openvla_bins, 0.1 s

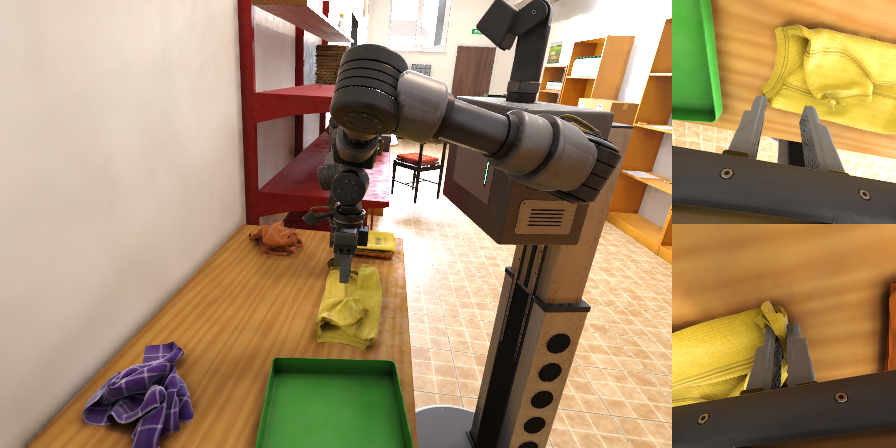R 7 123 1311, -4 93 36, 13 -35 93, 7. L 21 112 912, -5 93 36, 13 -35 93, 32. Base. Camera 1414, 4 -93 -36

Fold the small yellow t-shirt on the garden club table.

128 128 128 128 128 128 18 127 134 131 128 128 128 75 128 128 128
